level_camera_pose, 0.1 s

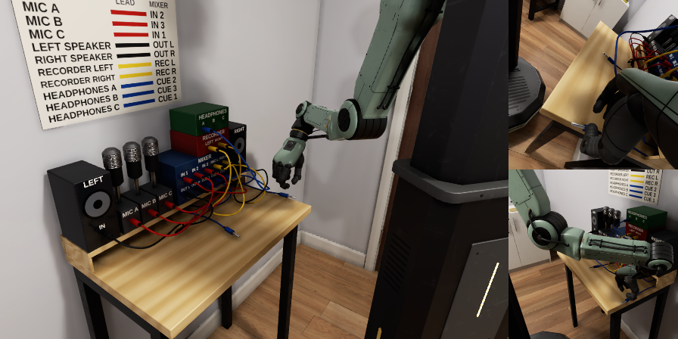R 133 492 1016, 2 100 1, -65 2 -76, 11, tips 22 35 129, 23 78 130, 8 52 89, -13 49 79. Base. Camera 539, 1 39 92, 100 -2 0
R533623504502600501435502424011t500500500i500500500m500500500r500500500 B500500500

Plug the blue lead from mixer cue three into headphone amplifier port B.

R531628505500600499448499414012
